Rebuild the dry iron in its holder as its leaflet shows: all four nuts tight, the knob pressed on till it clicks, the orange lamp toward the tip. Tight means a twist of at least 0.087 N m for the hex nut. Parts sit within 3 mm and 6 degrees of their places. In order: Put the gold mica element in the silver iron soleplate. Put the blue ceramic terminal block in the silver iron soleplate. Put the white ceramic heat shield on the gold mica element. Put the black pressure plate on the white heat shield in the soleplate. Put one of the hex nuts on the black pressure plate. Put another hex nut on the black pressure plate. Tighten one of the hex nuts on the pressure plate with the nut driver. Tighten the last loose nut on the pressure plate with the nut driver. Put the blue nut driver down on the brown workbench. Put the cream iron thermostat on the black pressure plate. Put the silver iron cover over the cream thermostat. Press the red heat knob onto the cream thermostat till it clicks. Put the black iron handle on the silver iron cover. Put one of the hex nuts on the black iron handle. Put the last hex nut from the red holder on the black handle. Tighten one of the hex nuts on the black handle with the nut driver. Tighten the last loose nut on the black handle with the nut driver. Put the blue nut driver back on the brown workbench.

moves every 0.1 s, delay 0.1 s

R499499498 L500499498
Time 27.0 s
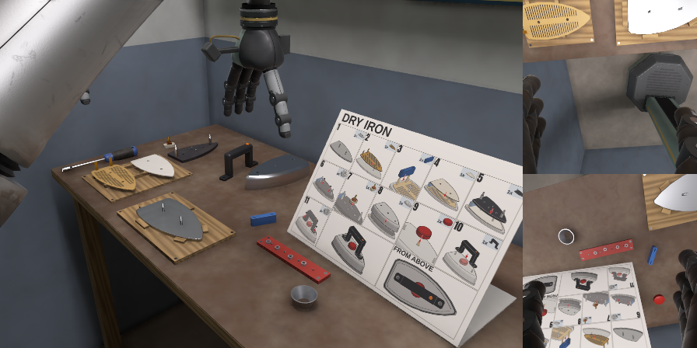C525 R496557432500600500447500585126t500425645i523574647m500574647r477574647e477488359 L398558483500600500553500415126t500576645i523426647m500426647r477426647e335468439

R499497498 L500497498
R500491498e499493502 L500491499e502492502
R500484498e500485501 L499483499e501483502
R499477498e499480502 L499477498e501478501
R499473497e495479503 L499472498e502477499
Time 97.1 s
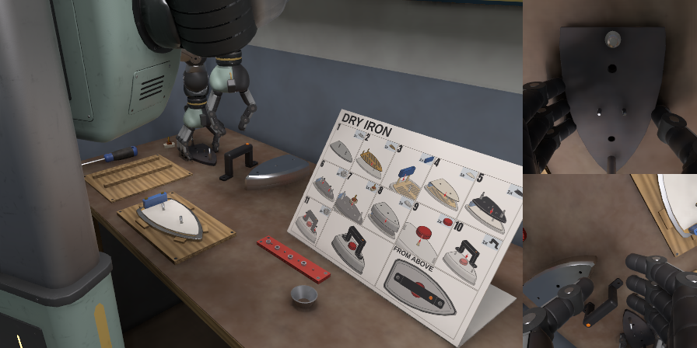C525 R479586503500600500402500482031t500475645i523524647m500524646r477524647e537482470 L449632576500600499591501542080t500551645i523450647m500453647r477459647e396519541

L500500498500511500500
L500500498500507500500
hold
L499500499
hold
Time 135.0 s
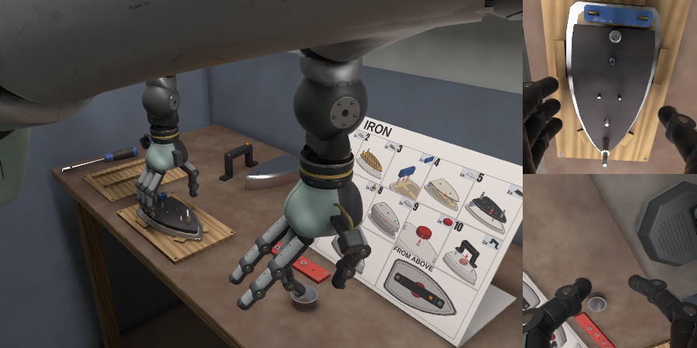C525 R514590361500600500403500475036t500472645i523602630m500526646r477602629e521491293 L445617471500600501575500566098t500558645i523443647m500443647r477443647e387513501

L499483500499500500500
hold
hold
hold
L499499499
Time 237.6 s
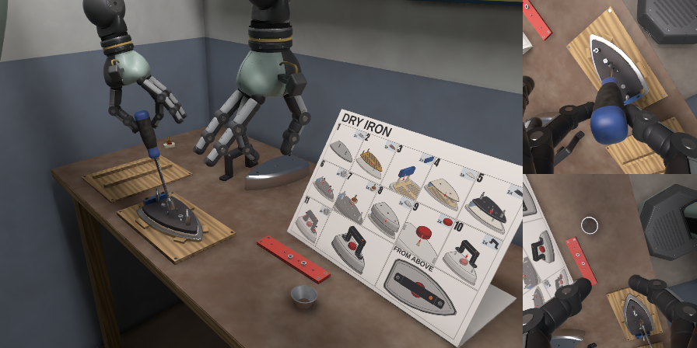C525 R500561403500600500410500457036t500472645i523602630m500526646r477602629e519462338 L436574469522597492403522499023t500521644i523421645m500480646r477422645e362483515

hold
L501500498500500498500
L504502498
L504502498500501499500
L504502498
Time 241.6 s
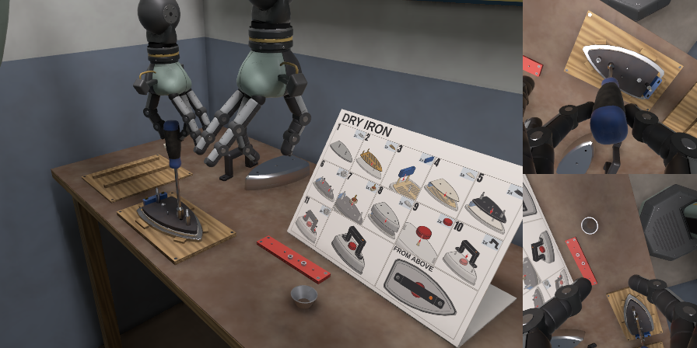C525 R500561403500600500410500457036t500472645i523602630m500526646r477602629e519462337 L451577464501600499414501552023t500521644i523421645m500480646r477422645e395471500

L498500501500553500500
L498500501500554500500
L499500500500554500500
L498500500500554500500e507487492
L499499501500554500500
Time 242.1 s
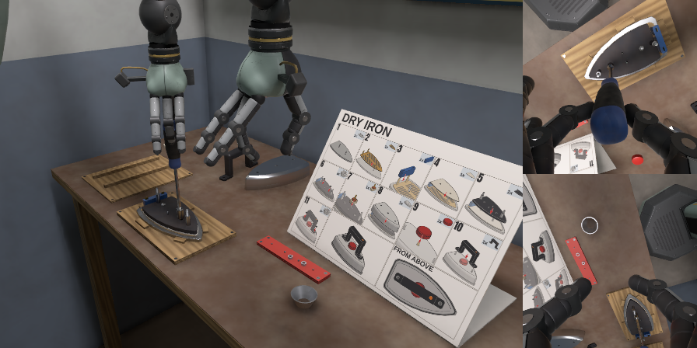C525 R500561403500600500410500457036t500472645i523602630m500526646r477602629e519462337 L451577464500600499499501600023t500521644i523421645m500480646r477422645e397466498

L499499500500554500500
L498499500500553500500e508485488
L498499501500553500500
L499498500500553500500
L499498500500553499500
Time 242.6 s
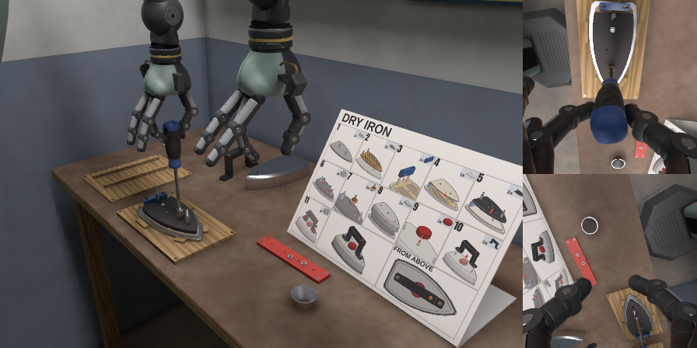C525 R500561403500600500410500457036t500472645i523602630m500526646r477602629e519462338 L451577465498600500585502553023t500521644i523421645m500480646r477422645e400457492

L499498500500554499500e504492493
L499498500500554500500e502499498
L499499500500554500500e501503500
L499499499500553500500e501502500
L499499499500554500500e501500499
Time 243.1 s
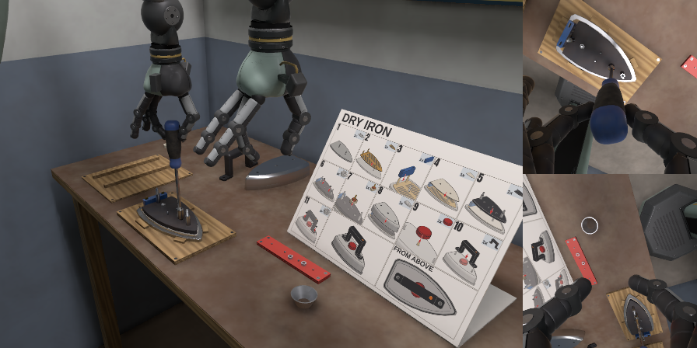C525 R500561403500600500410500457036t500472645i523602630m500526646r477602629e519462338 L451577465499600501590502457023t500521644i523421645m500480646r477422645e402454489

L499499499500554500500e502498498
L498499499500553500500e500499500
L498499499500554500500e500500500
L499499500500554500500
L499499500500554499500
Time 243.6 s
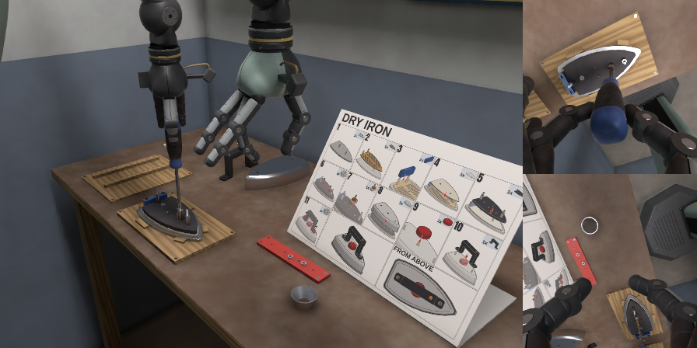C525 R500561403500600500410500457036t500472645i523602630m500526646r477602629e519462338 L451577464500600502510502401023t500521644i523421645m500480646r477422645e402454489

L498499499500550499500
L498499499500530500500
L498499500500511500500
hold
hold
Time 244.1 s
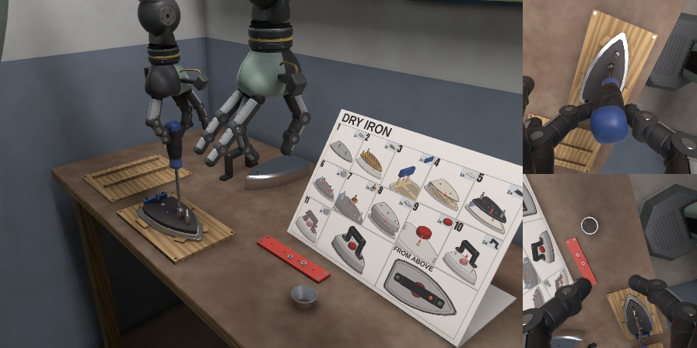C525 R500561403500600500410500457036t500472645i523602630m500526646r477602629e519462338 L451577464501600501444502417023t500521644i523421645m500480646r477422645e403449486

Lt500480492m500532485
L499499499500500500500t500493498m500512497
Lt500501500m500500501
Lm500500499
L498499500m500500499
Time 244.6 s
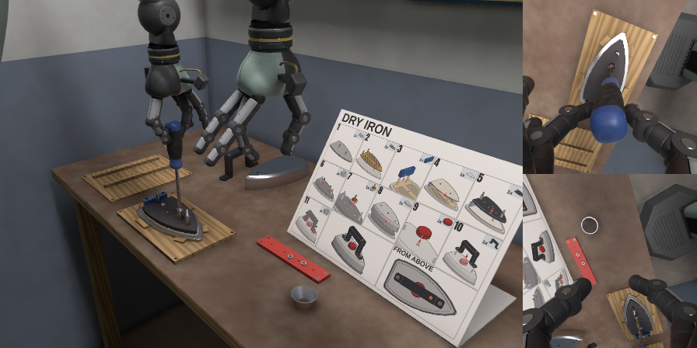C525 R500561403500600500410500457036t500472645i523602630m500526646r477602629e519462338 L451577464501600501444502417025t500522644i523421645m500479647r477422645e403449486

Lt500500499m500500499
Lt500502500m500498500
Lt500507500i500492496m500493500r500492496
Lt500511500i500486492m500491500r500486492
Lt500508500i500486492m500493500r500483489
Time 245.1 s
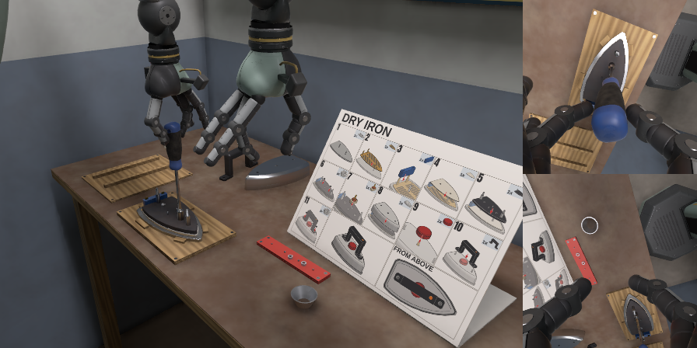C525 R500561403500600500410500457036t500472645i523602630m500526646r477602629e519462338 L451577465501600501444502417035t500526644i523418643m500474646r477419644e403449486

Li500487491r500487491
Li500489492m500499500r500489492
Li500491493r500492494
L498500500500500501500
L497501500499496501500r500497497
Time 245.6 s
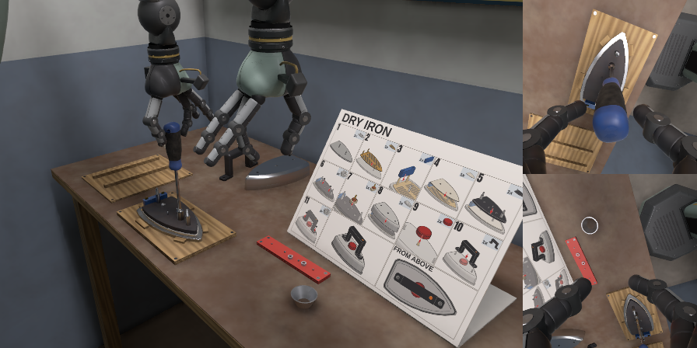C525 R500561403500600500410500457036t500472645i523602630m500526646r477602629e519462338 L451577465501600501445502417046t500533644i523399631m500469646r477400631e403449486

L497500500499477501500r500498498
L498500500500456500500i500499499
L498500500500447500500e496513510
L499500500500445500500
L499499500500445500500
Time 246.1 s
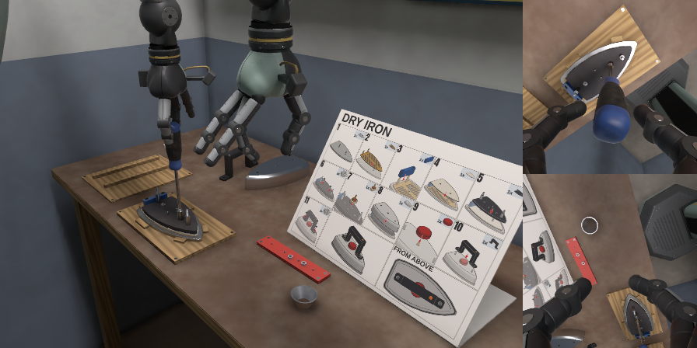C525 R500561403500600500410500457036t500472645i523602630m500526646r477602629e519462338 L451577465499600500506500400046t500533644i523398629m500469646r477398629e401453489

L499499500500444500500
L498499500501445500500
L498500500501445500500
L498500499500445500500e497514507
L498499499500445500500
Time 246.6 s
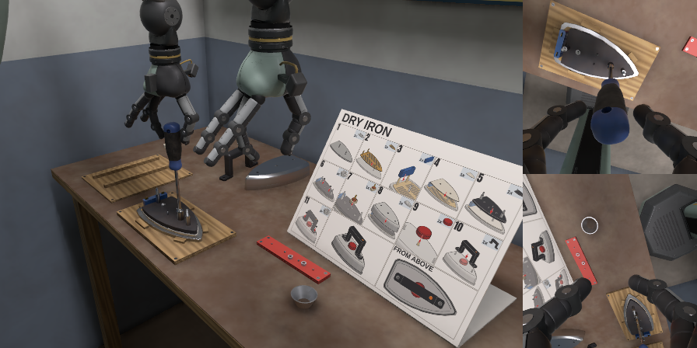C525 R500561403500600500410500457036t500472645i523602630m500526646r477602629e519462338 L451577465499600500590501456046t500533644i523397629m500469646r477398629e398462495

L499499500500445500500
L499500500500445500500
L498499500500445500500
L498499500501445500500e498513504
L498499499501445500500
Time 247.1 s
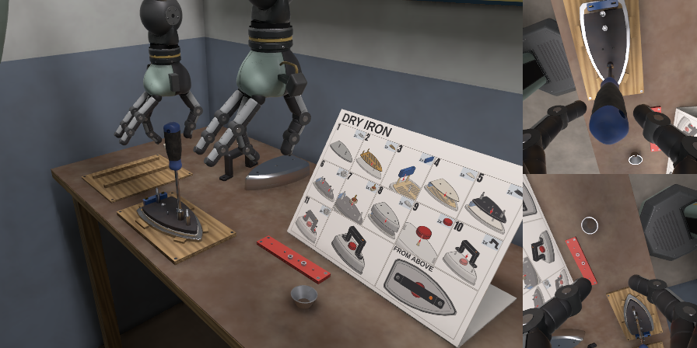C525 R500561403500600500410500457036t500472645i523602630m500526646r477602629e519462338 L451577465500600499583501556046t500533644i523397629m500469646r477398629e396470500

L499499499500445500500
L499500499500445500500e497510504
L498500500500446500500e500500500
L498499500500445500500
L498499500500445500500e501498499
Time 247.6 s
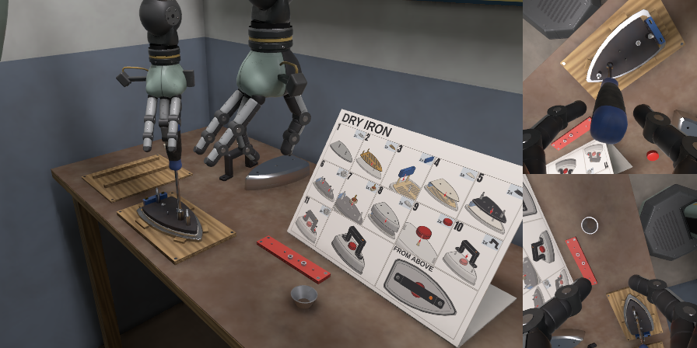C525 R500561403500600500410500457036t500472645i523602630m500526646r477602629e519461338 L451577465500600500494500600046t500533644i523397629m500469646r477398629e394475501

L498499500500444500500
L499499500500444500500e501498499
L498500500500445500500e501498499
L499499500500445500500e501500499
L499499499500445500500e501498499
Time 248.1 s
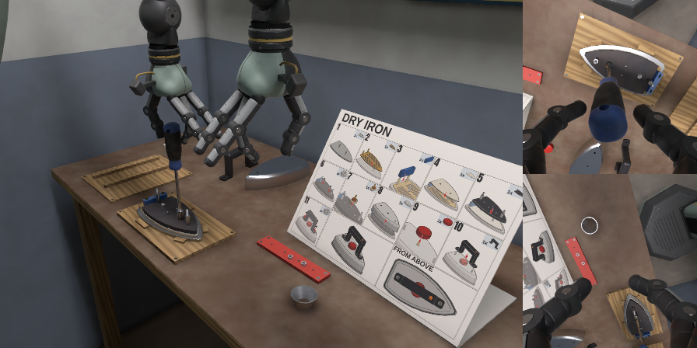C525 R500561403500600500410500457036t500472645i523602630m500526646r477602629e519462338 L451577465500600500410500544046t500533644i523397629m500469646r477398629e394475501

L499499499500445500500
L498499499501446500500
L498500500500449500500e498511503
L499499500500468499500
hold
